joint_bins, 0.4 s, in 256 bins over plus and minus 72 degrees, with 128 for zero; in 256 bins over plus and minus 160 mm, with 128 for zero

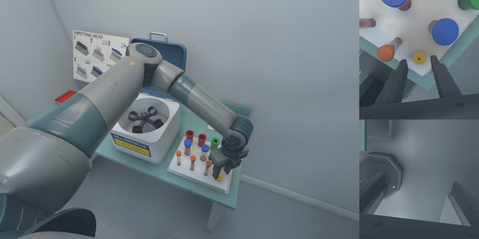R joints -5 121 26 115 -54 93 -146, 417 -437 480, 0 0 -100, 0 -100 0, 128. L joints 91 10 -114 112 82 -68 146, 463 -26 84, 0 0 -100, 69 -73 0, 44. Torso joints 762. Base. Head 21 45. Camera 131 26 690, 66 25 -71, 35 -94 0

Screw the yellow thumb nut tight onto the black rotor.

128 128 128 128 128 128 128 255 124 127 126 126 124 129 128 88 128 128 128 128 128 128
